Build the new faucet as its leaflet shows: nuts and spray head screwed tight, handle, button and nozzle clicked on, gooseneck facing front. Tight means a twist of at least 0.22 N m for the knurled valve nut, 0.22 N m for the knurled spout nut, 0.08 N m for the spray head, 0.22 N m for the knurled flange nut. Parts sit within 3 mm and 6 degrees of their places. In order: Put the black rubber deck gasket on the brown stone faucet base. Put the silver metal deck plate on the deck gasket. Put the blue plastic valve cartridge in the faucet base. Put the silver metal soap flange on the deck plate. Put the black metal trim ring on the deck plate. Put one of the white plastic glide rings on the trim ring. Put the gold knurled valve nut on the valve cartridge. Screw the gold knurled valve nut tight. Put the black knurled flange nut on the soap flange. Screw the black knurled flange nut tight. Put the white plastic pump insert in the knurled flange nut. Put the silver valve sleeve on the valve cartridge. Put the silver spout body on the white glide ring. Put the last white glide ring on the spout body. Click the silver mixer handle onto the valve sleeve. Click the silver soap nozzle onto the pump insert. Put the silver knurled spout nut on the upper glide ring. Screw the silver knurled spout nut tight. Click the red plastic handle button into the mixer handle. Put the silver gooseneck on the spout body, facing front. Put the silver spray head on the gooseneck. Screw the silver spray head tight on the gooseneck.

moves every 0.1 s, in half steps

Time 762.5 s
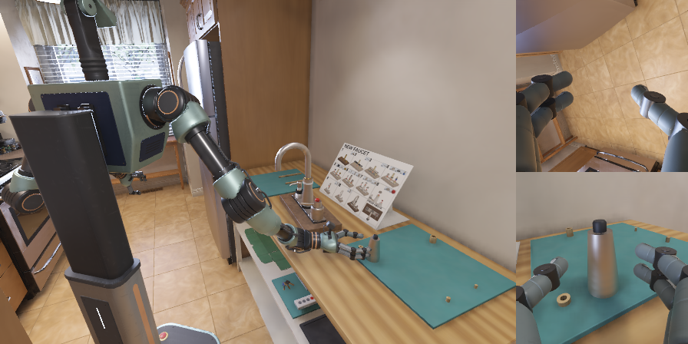C521 R587638431599504489489500401065t500458645i512540646m488540647e489577404 L337628553515574566489567427060t500539645i512462646m488462646e295585443

R502498499t500503500i500499500m500499500
R509498501i500499500m500501500
R513500501t500503500i500497500m500497500
R517500499t500507500i500495500m500494500
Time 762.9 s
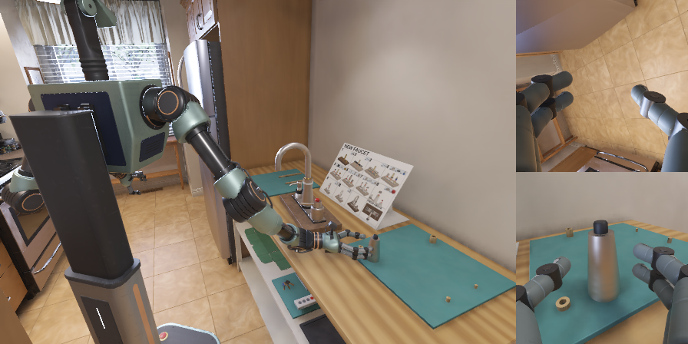C521 R589638432599504489489500401064t500459645i512539647m488540647e489577405 L337628553515574566489567427060t500539645i512462646m488462646e295585443

R519500499t500503500i500498500m500498500
R519500499t500510499i500492499m500493499
R516500498t500501500i500499500m500499500
R516500498499500498500t500506500i500496500m500495500
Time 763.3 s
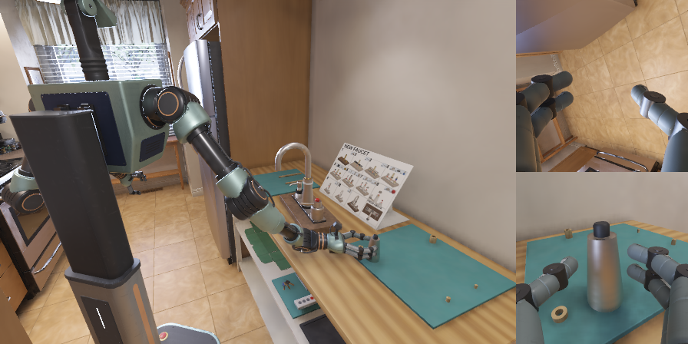C521 R594639431599504489489500401051t500466645i512534646m488534646e490577408 L337628553515574566489567427060t500539645i512462646m488462646e295585443

R514500497t500498501i500501501m500500501
R508500499
R504498498i500501500m500501500
Rt500499500
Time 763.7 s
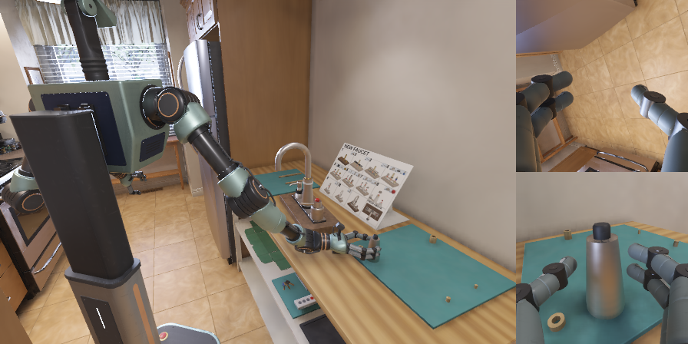C521 R595639431599503489489500401052t500465646i512534647m488534647e491578411 L337628554515574566489567427060t500539645i512462646m488462646e295585443

hold
hold
Rt500506500i500495500m500495500
hold
Ri500495500m500495500
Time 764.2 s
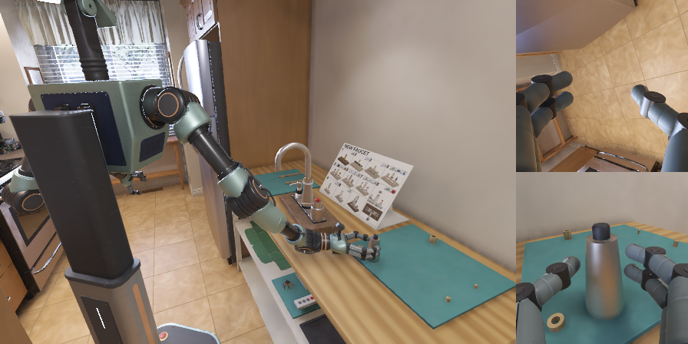C521 R595639431599503489489500401044t500469646i512531647m488530647e491578411 L337628553515574566489567427060t500539645i512462646m488462646e295585443

Rt500504499
Rt500509498i500493499m500493499
Rt500506500i500495500m500495500
Ri500495500m500495500
Rt500498500i500496500m500501500
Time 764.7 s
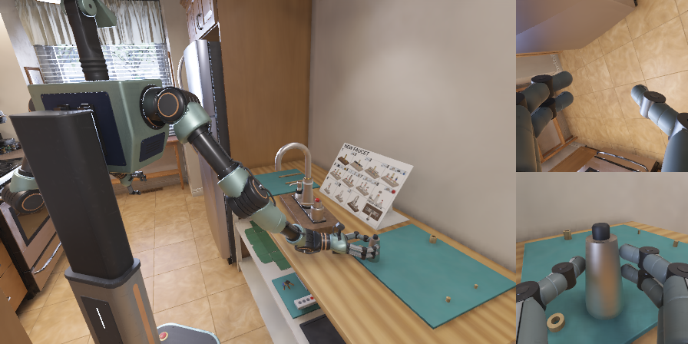C521 R595639431599503489489500401034t500475646i512525646m488526647e491578411 L337628553515574566489567427060t500539645i512462646m488462646e295585443

Rt500498500i500495500
hold
Rt500509498i500496499m500493499
Rt500518495i500490497m500487497
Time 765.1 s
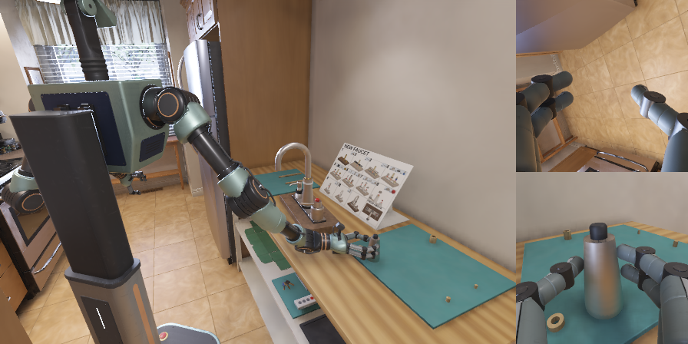C521 R595639431599503489489500401033t500474646i512522647m488526646e491578411 L337628553515574566489567427060t500539645i512462646m488462646e295585443

Rt500516495i500491497m500488497
Ri500489496
Rt500516494i500488495m500487496
Ri500487495
R500494500t500517494i500487496m500486496
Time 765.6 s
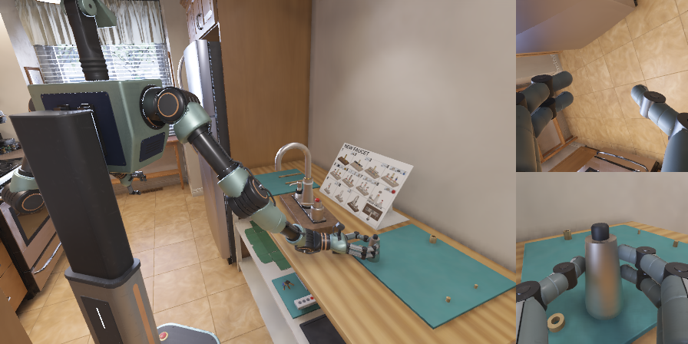C521 R595639431599503489489500401030t500476645i512522646m488525646e491578411 L337628553515574566489567427060t500539645i512462646m488462646e295585443

R500488500
R499482498t500518493
R499478498i500486496m500486496
R499478498t500519493m500485496
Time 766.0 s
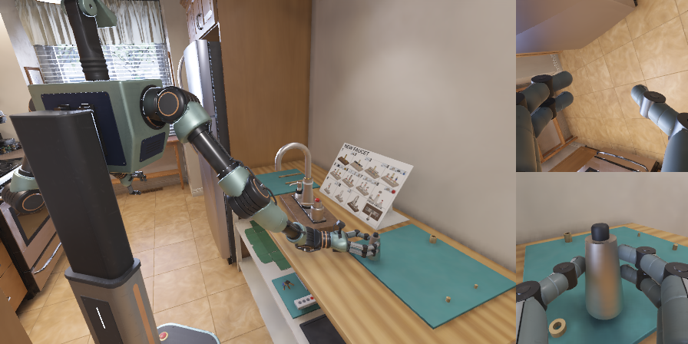C521 R596636431599503489489500401030t500477645i512522646m488525646e492576408 L337628553515574566489567427060t500539645i512462646m488462646e295585443

R497482499t500520492i500485495m500484495
R497486499t500522491i500483494m500482494
R497488499
hold
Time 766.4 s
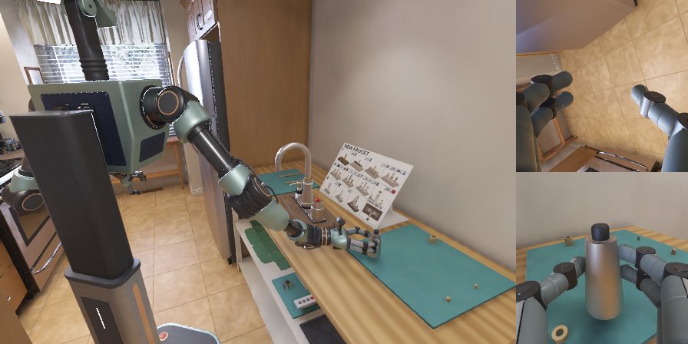C521 R596634431599503489489500401029t500477645i512522646m488525646e493574405 L337628553515574566489567427060t500539645i512462646m488462646e295585443

hold
hold
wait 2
R486482503
R471464508
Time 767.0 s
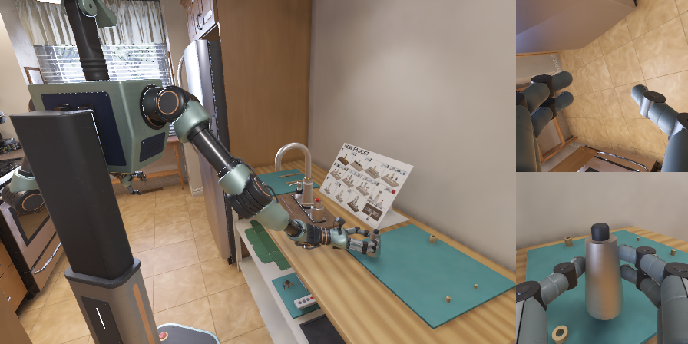C521 R595633431599503489489500401029t500477645i512522646m488525646e493573404 L337628553515574566489567427060t500539645i512462646m488462646e295585443

R454448510
R442442511
R433448521500504500500
R429460532500506500500
